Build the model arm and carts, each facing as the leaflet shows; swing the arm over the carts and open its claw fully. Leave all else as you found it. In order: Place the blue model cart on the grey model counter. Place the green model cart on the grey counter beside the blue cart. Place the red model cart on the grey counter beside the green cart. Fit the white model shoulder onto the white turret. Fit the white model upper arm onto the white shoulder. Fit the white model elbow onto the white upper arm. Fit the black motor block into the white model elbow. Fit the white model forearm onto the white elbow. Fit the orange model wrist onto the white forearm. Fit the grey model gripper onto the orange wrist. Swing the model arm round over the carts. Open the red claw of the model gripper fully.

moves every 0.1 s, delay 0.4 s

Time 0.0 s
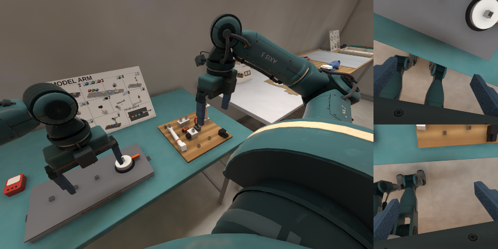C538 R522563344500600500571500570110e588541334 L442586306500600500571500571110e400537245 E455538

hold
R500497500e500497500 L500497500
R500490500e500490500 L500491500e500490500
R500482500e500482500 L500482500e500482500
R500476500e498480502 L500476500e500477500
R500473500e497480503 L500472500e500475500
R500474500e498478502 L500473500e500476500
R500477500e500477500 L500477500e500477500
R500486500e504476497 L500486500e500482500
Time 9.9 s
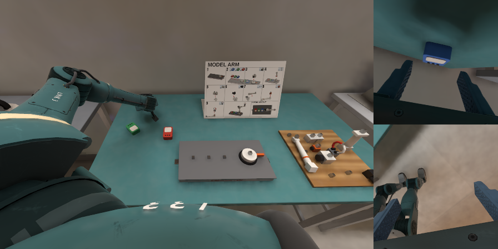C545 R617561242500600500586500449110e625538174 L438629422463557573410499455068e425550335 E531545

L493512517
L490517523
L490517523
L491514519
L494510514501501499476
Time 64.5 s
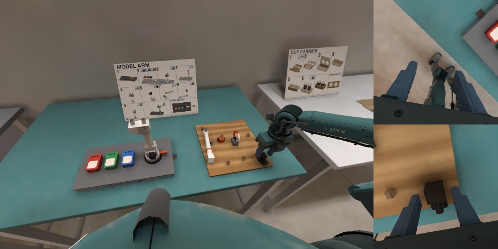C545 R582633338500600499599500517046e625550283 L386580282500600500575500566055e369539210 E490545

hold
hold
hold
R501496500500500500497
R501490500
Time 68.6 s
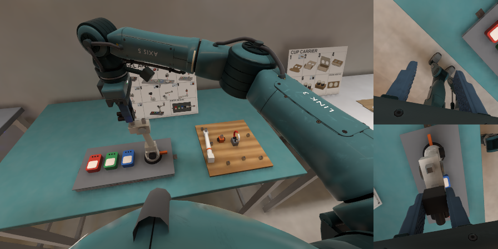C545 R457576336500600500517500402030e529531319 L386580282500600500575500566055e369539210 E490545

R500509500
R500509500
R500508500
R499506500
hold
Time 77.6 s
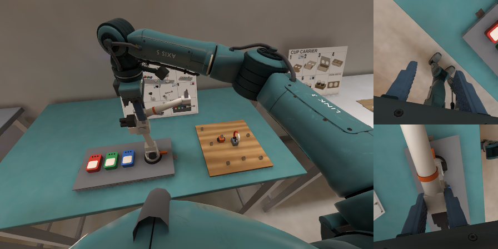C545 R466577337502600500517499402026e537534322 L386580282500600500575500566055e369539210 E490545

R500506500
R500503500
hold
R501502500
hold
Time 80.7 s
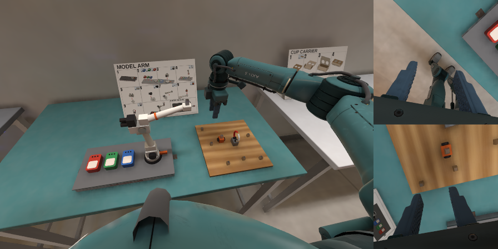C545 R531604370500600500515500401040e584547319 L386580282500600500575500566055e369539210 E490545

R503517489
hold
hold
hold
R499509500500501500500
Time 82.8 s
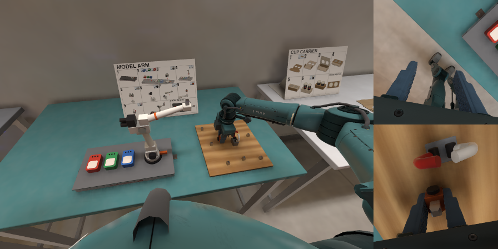C545 R542635362500600500514500401023e594561312 L386580282500600500575500566055e369539210 E490545

R495443497499491500500
R490441495499485499500
R486443492500481499500
R480445491500477500500
R476447490500474500500
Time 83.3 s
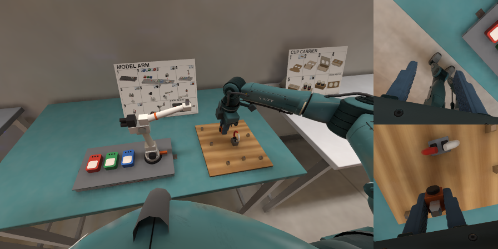C545 R541617362499600500516500401023e597553312 L386580282500600500575500566055e369539210 E490545

R472450488499470500500
R469452487499468499500
R467455487499466499500e476471510
R464457486500464500500e474463508
R462461485500462500500e473461505
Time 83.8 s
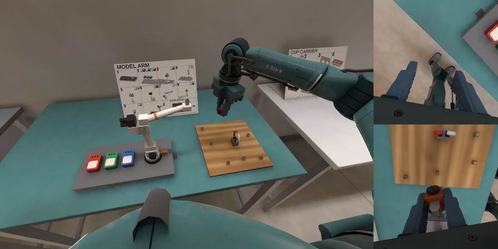C545 R533588358500600500550500413023e594542315 L386580282500600500575500566055e369539210 E490545

R461466484500460500500e470466504
R463476485499460500500e471474503
R467488486499463500500e474486503
R477501490500472500500
R487509494500482500500
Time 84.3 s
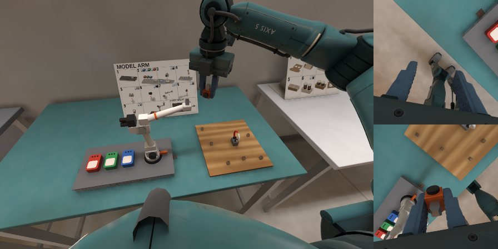C545 R516564350501600500591499460023e582526319 L386580282500600500575500566055e369539210 E490545

R495509498500491500500
hold
hold
hold
R501503499499500501500
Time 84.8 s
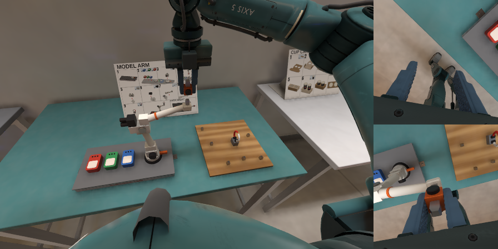C545 R502560344501600500599499515023e571520321 L386580282500600500575500566055e369539210 E490545

R501506498498499501500
R501508498
R500509499
R500509500
R501509500
R501509500500500501500
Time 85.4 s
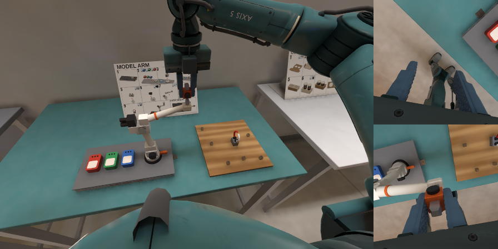C545 R501562344501600499598500518023e571521321 L386580282500600500575500566055e369539210 E490545

R500509500
R500507499
R500504500
hold
hold
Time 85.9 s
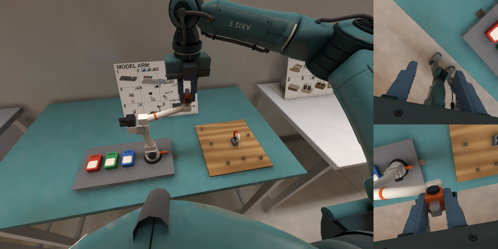C545 R502566344500600498598500518023e572523322 L386580282500600500575500566055e369539210 E490545

R499501499500500501500
hold
hold
hold
R500500500500500500515
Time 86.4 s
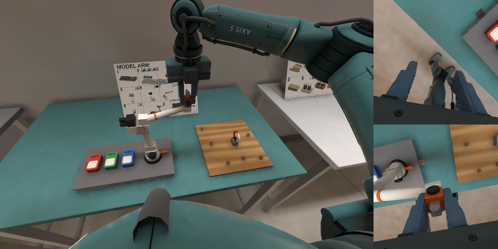C545 R502568344500600498598500518023e572524322 L386580282500600500575500566055e369539210 E490545

R500498500500500500510
R500491500
R500482500
R500470501
R504463502
R521472506e513478491
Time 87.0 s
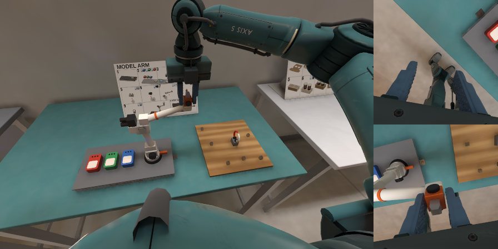C545 R502568343499600498598501518033e573525321 L386580282500600500575500566055e369539210 E490545

R539488510500500499507e530485488
R549508513
R548525513
R545536513500501500500
R542540513
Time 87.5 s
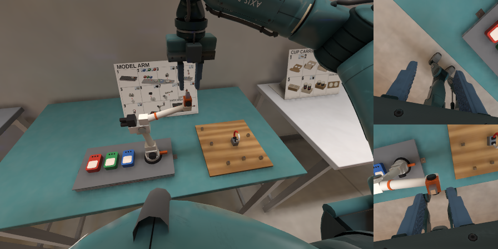C545 R505554344499600498598501518033e574517320 L386580282500600500575500566055e369539210 E490545

R540543511
R538545510501500499500
R536545510
R535545510
R534547509e518516488
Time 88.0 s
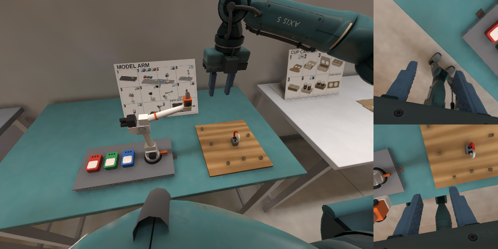C545 R529567351499600499598501517040e593524314 L386580282500600500575500566055e369539210 E490545

R532550508
R527552507
R522551505
R515544503
R508533502
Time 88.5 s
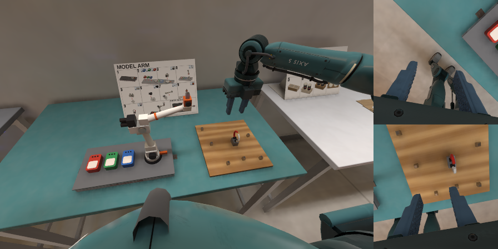C545 R547591356500600499598500517040e605535308 L386580282500600500575500566055e369539210 E490545

R503518501
R501506501
hold
hold
hold
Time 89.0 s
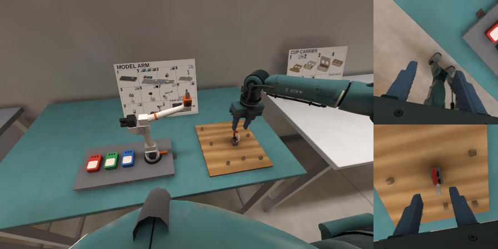C545 R557614359500600499598500517040e608543306 L386580282500600500575500566055e369539210 E490545

hold
R499509500
R499520499
R500529499
R501532500
R501533500
R500531500
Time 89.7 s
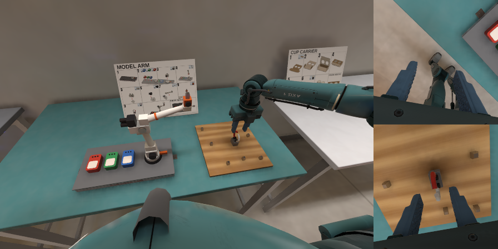C545 R558618359500600499598500517040e607545306 L386580282500600500575500566055e369539210 E490545

R500525500e494508503
R500518501501500500481e496505502
R500510501e498503501
Re499501501
hold
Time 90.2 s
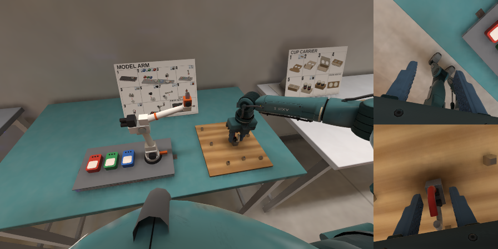C545 R558634359500600499598500517040e604551307 L386580282500600500575500566055e369539210 E490545

R500498500
R500493500
R500486500500500500497
R500480500
R499475500
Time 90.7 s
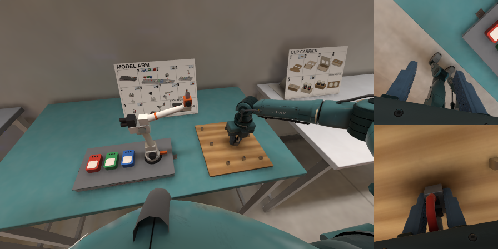C545 R558638359500600500598500517024e603552308 L386580282500600500575500566055e369539210 E490545

R498465500500503500500
R496453499500506500500
R490445497500511500500
R484443494499516500500
R478444493499520500500
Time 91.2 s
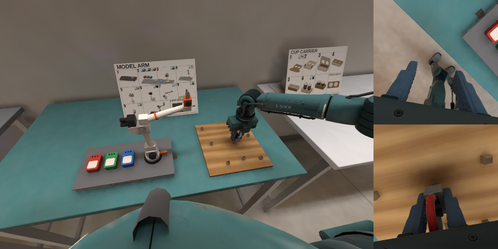C545 R558629359500600500599500517024e605549307 L386580282500600500575500566055e369539210 E490545

R473446492500522500500
R468446492500523500500e486476510
R465447492499525500500
R463449492499526500500
R462452492500527501500
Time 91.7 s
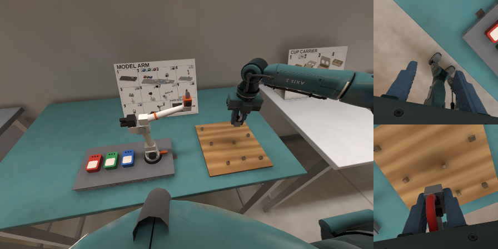C545 R550600357500600500600500491024e607540307 L386580282500600500575500566055e369539210 E490545

R461455490500529501500
R459457488500530500500
R456458487500531500500
R455461487500533500500
R455467488500536501500e463474506
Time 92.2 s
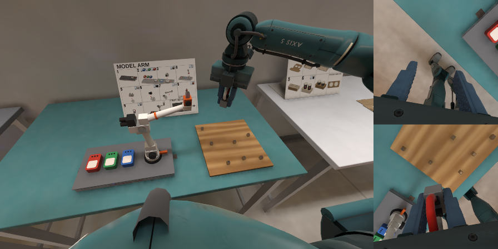C545 R531573352499600500585501447024e597527313 L386580282500600500575500566055e369539210 E490545

R457475489500536501500
R468491492500529501500
R481505495500519501500
R492508499500510501500
hold
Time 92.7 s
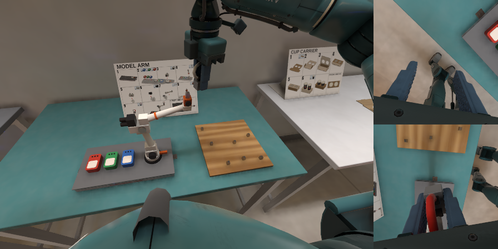C545 R509554345499600500541501409024e579515317 L386580282500600500575500566055e369539210 E490545

hold
hold
R501505500499500501500
R502509500
R502510500499500501500
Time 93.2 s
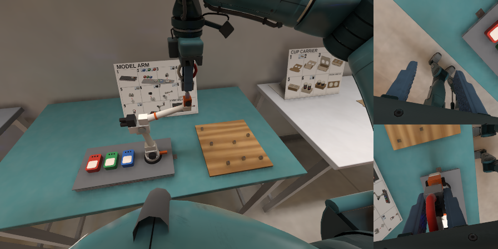C545 R501554344499600501517501401024e572512318 L386580282500600500575500566055e369539210 E490545

R501509500
R500509500
R499509501
R499509501
R500508500
R501506500500500501500
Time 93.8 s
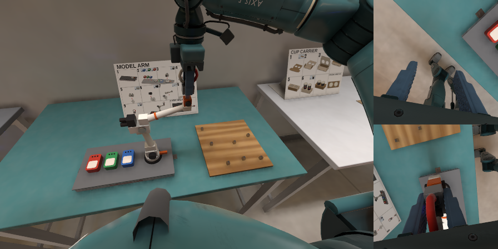C545 R502558343497600499517500401024e573515319 L386580282500600500575500566055e369539210 E490545

R501503500
R501501500
hold
hold
R500500500500500500505
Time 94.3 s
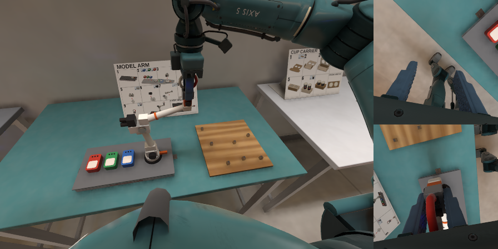C545 R502562344497600499517500401024e574517319 L386580282500600500575500566055e369539210 E490545

R500499500
R500499495500504500500
R500499490500508500500
R501499484500513500500
R501499479500516500500
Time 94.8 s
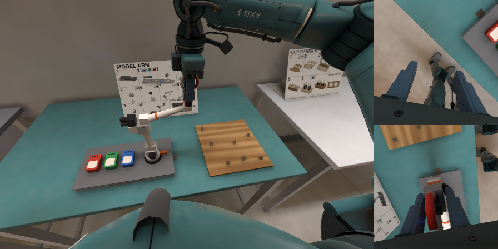C545 R502563344496600499517500401029e574517319 L386580282500600500575500566055e369539210 E490545

R499500473500520499500
R497500469499524498500
R493500465498528497500e494486497
R489500463498530496500e487485498
R485500463497530494500e479484499
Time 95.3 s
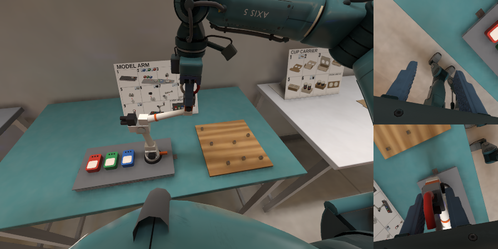C545 R502562336496600500497500400029e576516318 L386580282500600500575500566055e369539210 E490545

R482499466495530493500e472485499
R478499469494530493500
R476499472493529493500
R474500475492529493500
R472500477491529493500
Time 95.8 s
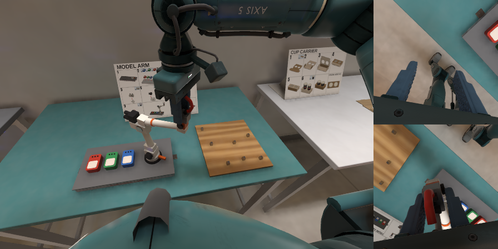C545 R497562318503600497449499414029e572510317 L386580282500600500575500566055e369539210 E490545

R468500480489528494500
R465499483488528495500
R464499487488528496500
R464500491488528497500
R464500495488528499500
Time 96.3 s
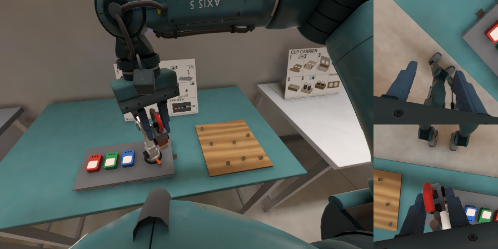C545 R484562305511597479412499452029e555505317 L386580282500600500575500566055e369539210 E490545

R463499499488528500500
R463499503488528502500
R463499506489529503500
R464499510490529504500
R464499514491529504500
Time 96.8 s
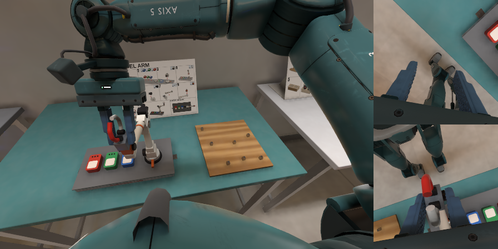C545 R465562299500589455400500500029e541509317 L386580282500600500575500566055e369539210 E490545

R465500518492529504500
R466500522494530505500
R468500526496530505500
R472500530497530504500
R476500533499530502500
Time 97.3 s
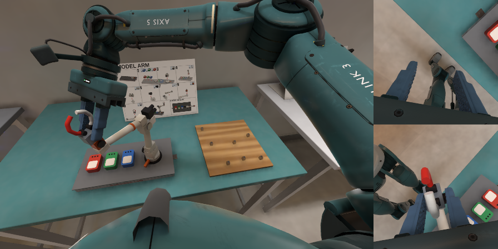C545 R446561304469579447413500550029e537515318 L386580282500600500575500566055e369539210 E490545

R479499535500531501500
R483499535500529501500
R488500533500526500500
R492500530501523500500
R495499525501519500500
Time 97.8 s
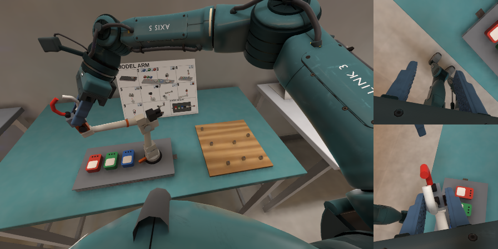C545 R431561319441574468452500588029e536515317 L386580282500600500575500566055e369539210 E490545

R498499520500511500500
R500499514500503500500
R501501501500493500500
R501499489500487500500
R501490486500488500500
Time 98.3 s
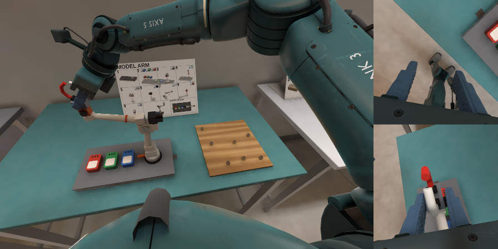C545 R426561334433574495492499600029e534508314 L386580282500600500575500566055e369539210 E490545

R500477489
R499466494500501500500
R498460497500505500471
R498462499500506500500
R498469500500505500500
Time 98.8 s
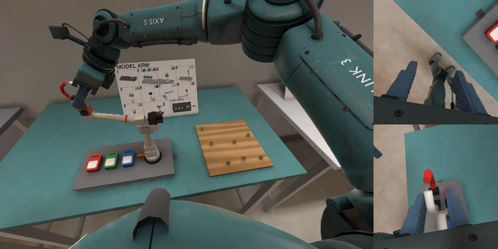C545 R426558332434574486479500598029e533511315 L386580282500600500575500566055e369539210 E490545

R499483500500503500500
R500494500
R500500500
R500500501
hold
